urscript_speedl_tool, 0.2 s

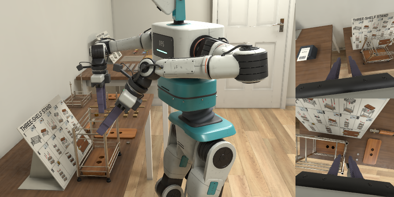R -225 496 1405, 0 100 0, 11 0 99, 32. L -166 425 1008, -64 77 6, 10 0 100, 32. Base. Camera 729, -1 31 95, 100 4 0

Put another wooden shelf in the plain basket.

speedl(in_tool([0.004, 0.071, -0.130, -0.04, 0.08, 0.39]), a=5) # right
rq_move(192) # right
speedl(in_tool([0.000, 0.000, 0.000, 0.00, 0.00, 0.00]), a=5) # left
rq_move(190) # left
set_base([0.000, 0.000, 0.00])
